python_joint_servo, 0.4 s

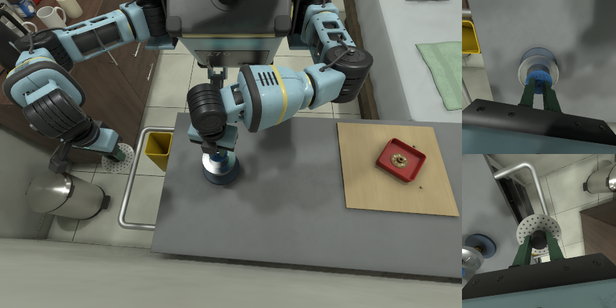R joints 137 48 -86 90 100 -105 -129, 547 -297 161, 0 0 -100, -12 -99 0, 29. L joints 138 8 -90 80 -75 95 -119, 513 -18 138, 0 0 -100, 21 98 0, 17. Torso joints 331. Base. Camera 763 59 709, -39 -6 -92, -5 100 -5
right.servo_j([2.385, 0.837, -1.499, 1.572, 1.745, -1.831, -2.256])
right.gripper.move(0.029)
left.servo_j([2.409, 0.131, -1.573, 1.399, -1.303, 1.652, -2.074])
left.gripper.move(0.017)
torso.move(0.331)
base.move(0.000, 0.000, 0.000)

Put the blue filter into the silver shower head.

right.gripper.move(0.000)
left.servo_j([2.389, 0.132, -1.584, 1.409, -1.322, 1.630, -2.068])
left.gripper.move(0.012)
